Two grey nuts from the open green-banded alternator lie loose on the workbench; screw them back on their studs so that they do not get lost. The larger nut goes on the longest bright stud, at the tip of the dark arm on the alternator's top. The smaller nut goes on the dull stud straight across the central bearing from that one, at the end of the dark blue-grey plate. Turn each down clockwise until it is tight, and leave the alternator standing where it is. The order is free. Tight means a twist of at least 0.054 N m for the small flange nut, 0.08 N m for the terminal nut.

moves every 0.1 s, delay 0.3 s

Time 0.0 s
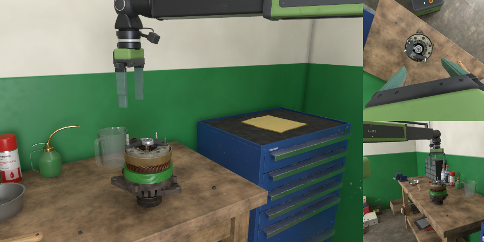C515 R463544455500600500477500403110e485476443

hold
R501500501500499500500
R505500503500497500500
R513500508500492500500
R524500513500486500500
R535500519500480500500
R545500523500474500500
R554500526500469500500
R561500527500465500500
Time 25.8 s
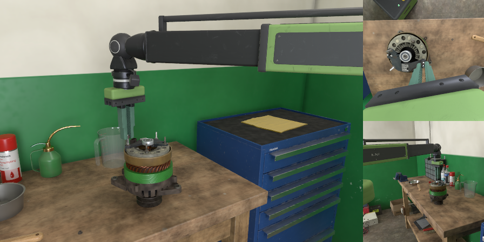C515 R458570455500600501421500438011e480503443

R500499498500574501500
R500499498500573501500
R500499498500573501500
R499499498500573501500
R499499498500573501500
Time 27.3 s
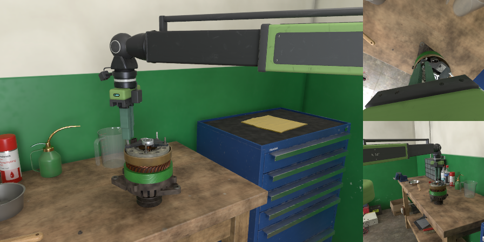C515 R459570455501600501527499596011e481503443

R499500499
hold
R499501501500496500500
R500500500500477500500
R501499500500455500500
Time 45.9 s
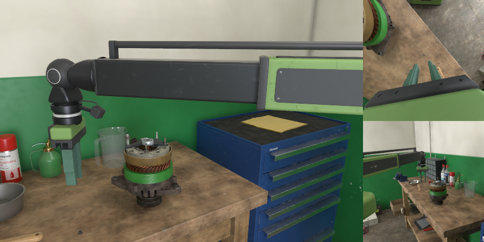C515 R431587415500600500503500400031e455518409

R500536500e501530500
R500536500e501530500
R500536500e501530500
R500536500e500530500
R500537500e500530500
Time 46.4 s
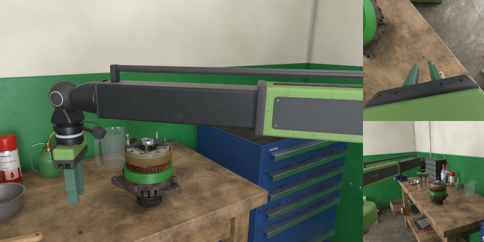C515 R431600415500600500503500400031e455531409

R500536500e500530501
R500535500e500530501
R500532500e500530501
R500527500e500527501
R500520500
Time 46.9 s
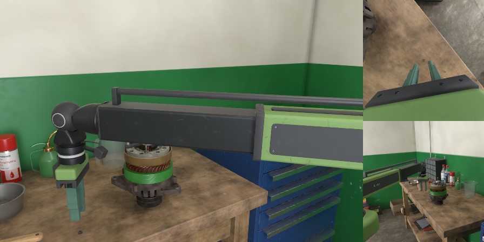C515 R431612415500600500503500400031e455543409

hold
hold
hold
hold
hold
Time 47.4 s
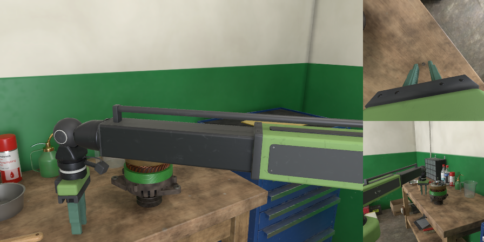C515 R431621415500600500503500400031e455553409

hold
hold
R499502500
R499506500e500506501
R500511500e501511501
R500511500
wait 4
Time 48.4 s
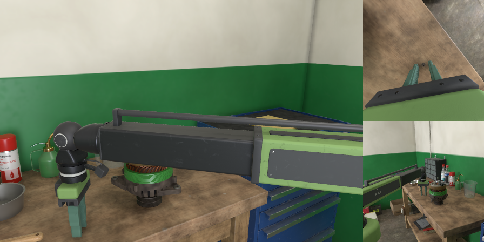C515 R431623415500600500503500400031e455556409

R500500500500500500469
hold
hold
hold
hold
hold
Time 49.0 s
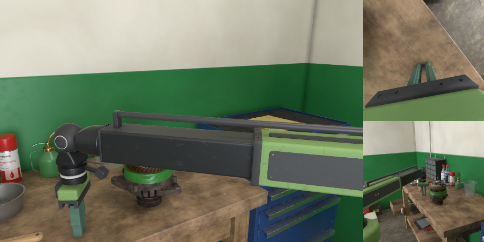C515 R431624415500600500503500400008e455557409

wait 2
R500499500
R500496500e501496501
R500491500e501491501
R500484500e501484501
R500478500e501478501
R500472500e501474500
R500467500e501472500
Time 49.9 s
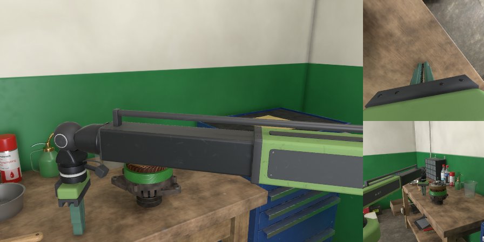C515 R431623415500600500503500400007e455556409

R500463500e501471500
R500463500e501470500
R500464500e501470500
R500463500e501470500
R500463500e501470501
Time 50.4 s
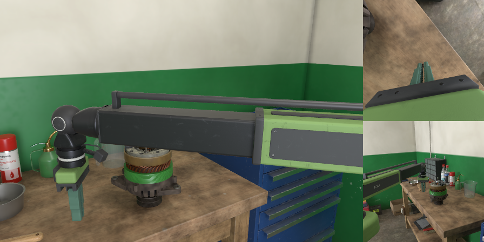C515 R431612415500600500503500400007e455546409

R500463500e501470501
R500464500e501470501
R500464500e501470500
R500464500e501470500
R500463500e501470500
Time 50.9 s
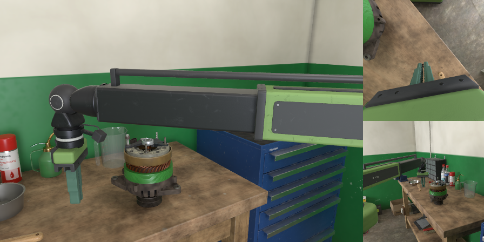C515 R431599415500600500503500400007e455533409

R500463500e501470500
R500464500e501470500
R500464500e501470500
R500463500e501470501
R500464500e501470501
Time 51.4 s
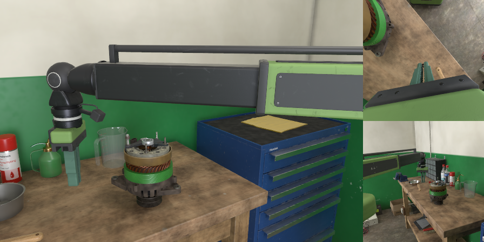C515 R431587415500600500503500400007e455521409

R500464500e501470501
R500464500e501470500
R500466500e501470500
R500470500e501470500
R500476500e501476500
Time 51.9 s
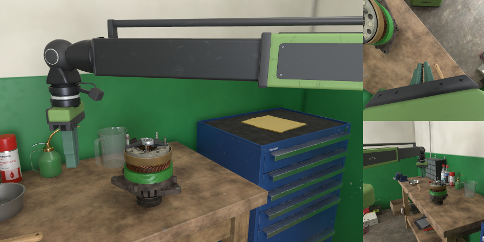C515 R431574415500600500503500400007e455508409

R499484500
hold
hold
hold
hold
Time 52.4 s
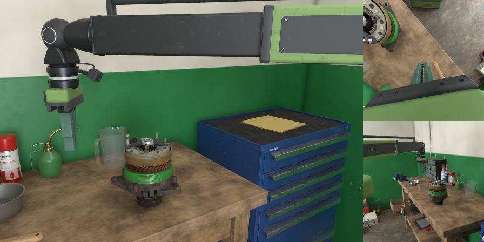C515 R431564415500600500503500400007e455497409

R501500501500499500500
R502500503500497500500
R505500506500493500500
R508499509500489500500
R512499513500484500500
R516500517500479500500
R520500521500475500500
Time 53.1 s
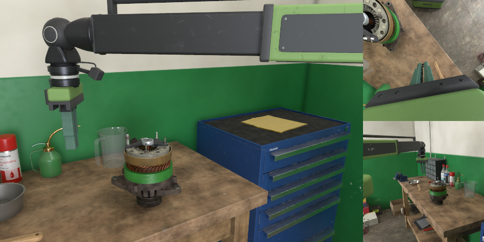C515 R432564416500600500507500400007e456497410

R523500525500470500500
R526500527500467500500
R529500529500463500500
R532500530500460500500
R535500532500457499500
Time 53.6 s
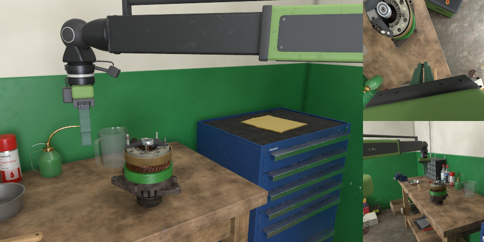C515 R439564424500600499539500408007e462496416

R537500532501455499500
R538500532501454500500
R538500531500454500500
R539500530500453500500
R539500529500454499500
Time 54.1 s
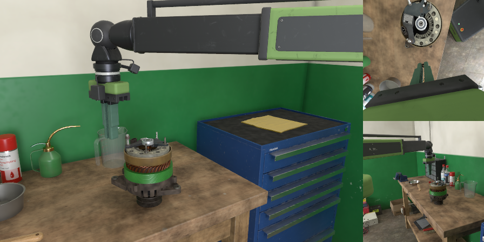C515 R453564437500600499584500445007e475496426

R538500527501455500500
R537500524501457500500
R535500522500459500500
R533500520500462499500
R530500518500465499500
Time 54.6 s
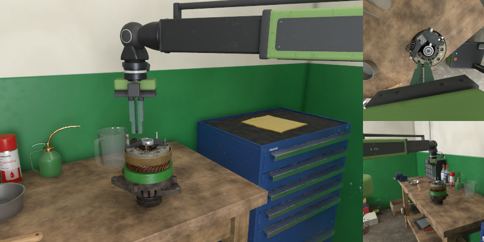C515 R469564448500600500600500507007e490496436

R526500515500469499500
R523500512500474500500
R519500510500479500500
R515500508500483500500
R510500506500488500500
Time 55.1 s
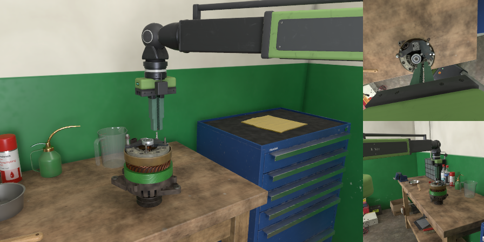C515 R482564456501600500583500555007e502496443

hold
R502500501
hold
hold
hold
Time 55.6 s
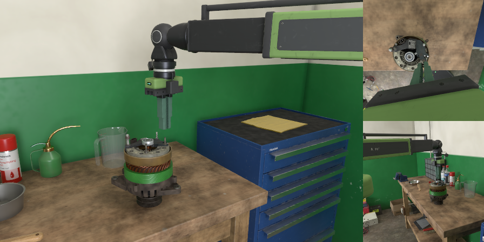C515 R487564459500600500571500570007e507496445

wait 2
R500502500
R500509500e500509499
R500518500e500518499
R500525500e500525499
R500526500e500526499
R500520500
hold
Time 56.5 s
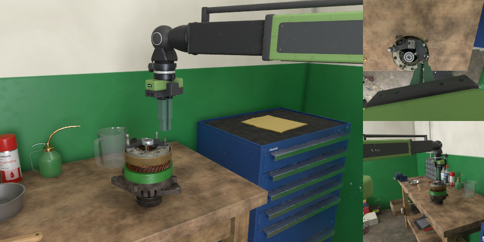C515 R487566459501600500571500570007e508499445

hold
hold
hold
R499501501500523499500
R499501501500546500500
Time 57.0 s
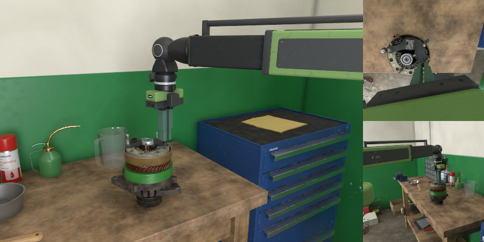C515 R487573459500600500571500570007e508506445

R499501501500565500500
R500501501500572500500
R500501501500574499500
R500501501500575499500
R500501502500575499500
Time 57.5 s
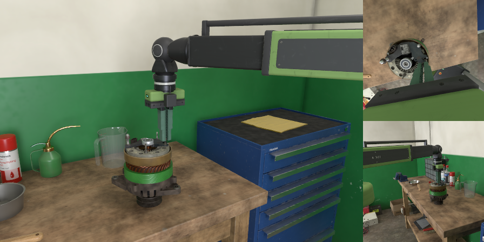C515 R487573458500600500592500539007e508506445

R500501502500575500500
R501501502500575500500
R501500502500575499500
R501500501499575499500
R501500501499575499500
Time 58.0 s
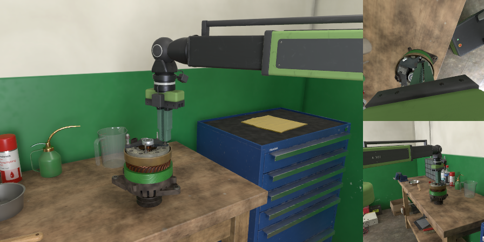C515 R486573458500600499580500440007e508506445

R501500501500575500500
R501500501500575500500
R501500501500575500500
R501500501500575500500
R501500502500576500500
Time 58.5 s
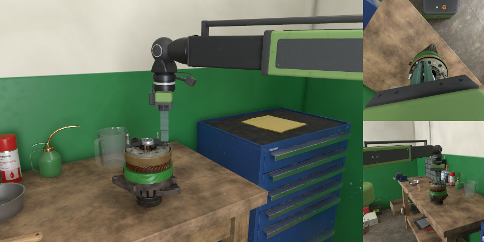C515 R486573458499600500489499401007e508506445

R501500502500576500500
R500500501500575500500
R500500501500575500500
R500500501500575500500
R500500501501575500500
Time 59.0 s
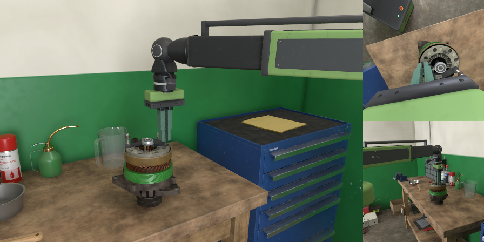C515 R487573459500600500408500461007e508506445

R500500501501575500500
R499500501501574500500
R499500501501575500500
R499500501501575500500
R499500501501575501500
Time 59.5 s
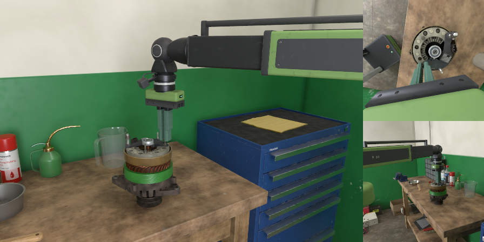C515 R487573459501600500420500560007e507506445

R499500500501571501500
R499500500501551501500
R499500500500529500500
hold
hold
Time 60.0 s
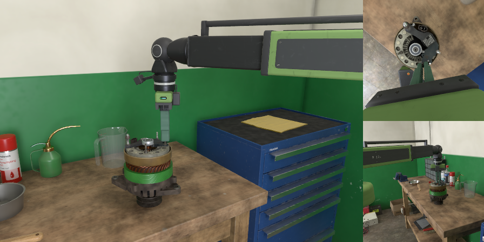C515 R487573459501600500511500599007e508506445

hold
hold
R499500501500500501515
R499500501500500501507
hold
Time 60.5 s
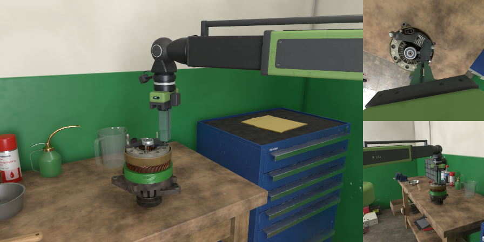C515 R487573459501600500536500593007e507506445

hold
hold
hold
R500500499500488500500
R500500500500466500500
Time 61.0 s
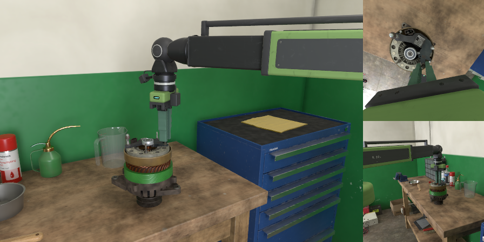C515 R487573459500600500536500593014e508506446

R500500500500445500500
R500500500500433500500
R500500500500428500500
R500500499500427500500
R500500500500427500500
R500500500500427500500
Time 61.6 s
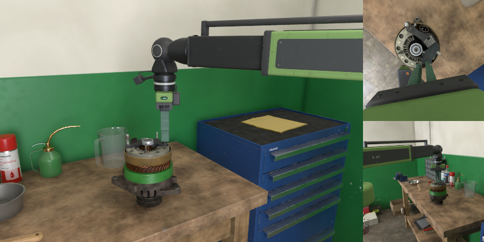C515 R487573459500600500488500599014e508506445

R500500500500427500500
R500500500500427500500
R500500500500427500500
R500500500500427500500
R500500500500427500500
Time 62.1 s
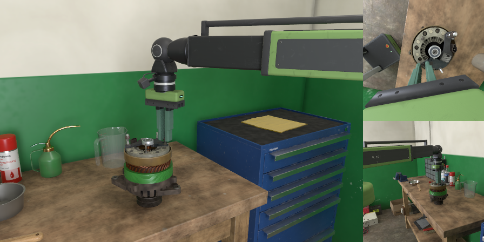C515 R487573459500600501409500541014e508506445

R500500500500427500500
R500500500500427500500
R500500500500427500500
R500500500500427500500
R500500500500427500500
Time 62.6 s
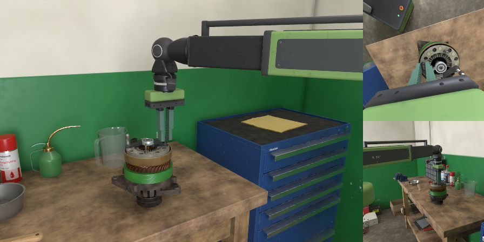C515 R487573459499600500418500442014e508506445

R500500500500427500500
R499500500500427500500
R499500500500427500500
R500500500501427500500
R500500500501427500500
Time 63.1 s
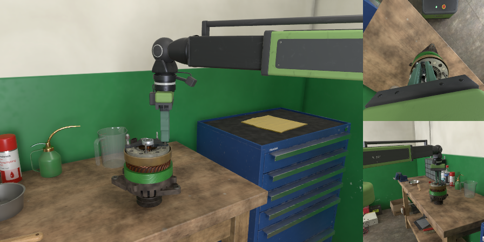C515 R487573459499600499508499400014e508506445

R500500500501427500500
R500500500500427500500
R500500500500427500500
R500500500500439500500
R500500500500461500500
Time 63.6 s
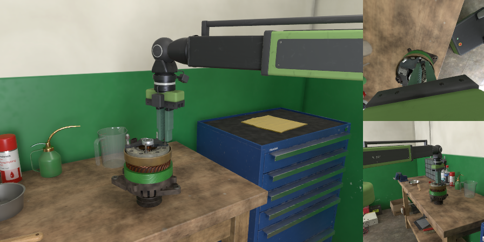C515 R487573459500600500590500456014e508506445

hold
hold
R500500500500499500486
hold
hold
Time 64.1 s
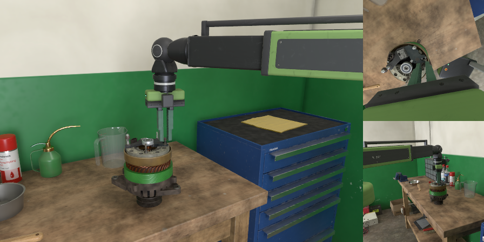C515 R487573459500600500596500528014e508506445

hold
R500500500500513500500
R500500500500535500500
R500500500500555500500
R500500500500567500500
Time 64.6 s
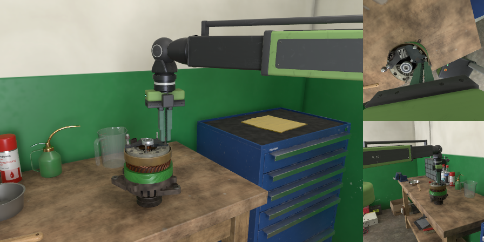C515 R487573459500600500596500529007e508506445

R500500501500571500500
R500500501500573500500
R500500501500574500500
R500500501500574499500
R500500501500573499500
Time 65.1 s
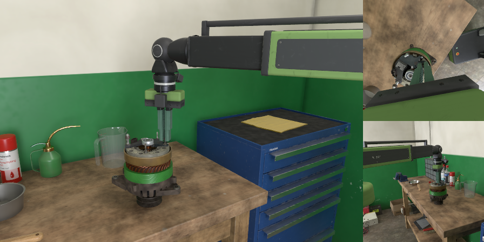C515 R487573458500600499592500462007e508506445

R500500501500573499500
R500500501500573500500
R500500501500574500500
R500500501500574500500
R500500501500574500500
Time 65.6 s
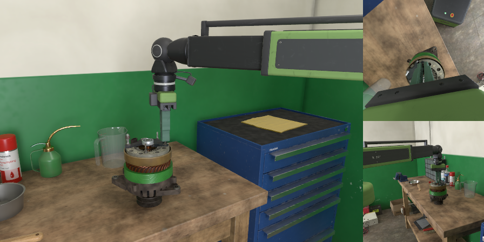C515 R487573458500600499514499401007e508506445

R500500500501573500500
R500500500501573500500
R500500500500573500500
R500500500500573500500
R500500501500573500500
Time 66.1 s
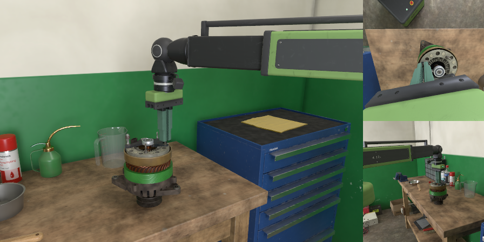C515 R487573459500600500422500437007e508506445

R500500501501573500500
R500500501501574500500
R500500500501574500500
R500500500501574500500
R500499500501573500500
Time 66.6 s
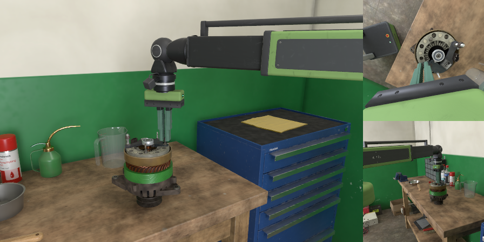C515 R487573459500600500406500534007e507506445

R500499500500573501500
R500499500500573501500
R500499500500561500500
R500499500500539500500
hold
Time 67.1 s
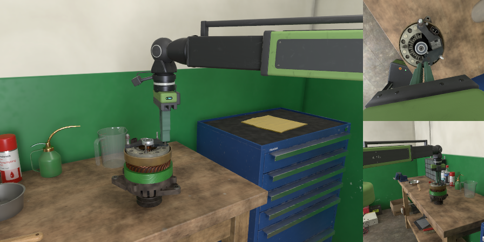C515 R487573459501600500481500598007e507506445

hold
R500499500500502500500
hold
hold
R500499500501500500515
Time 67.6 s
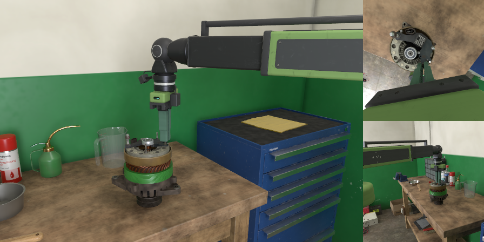C515 R487573459501600500535500594007e508506445

R500499500501500500507
hold
hold
R499501500500496500500
R500500500500477500500
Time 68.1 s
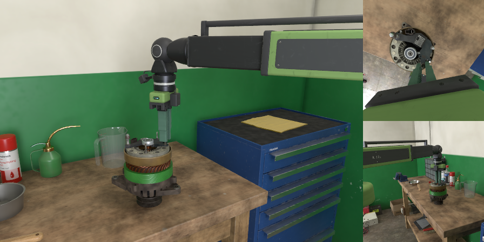C515 R487573459501600500536499593014e507506445

R500500500500455500500
R500500500499437500500
R500500500499430500500
R500500500500428500500
R500500500500427500500
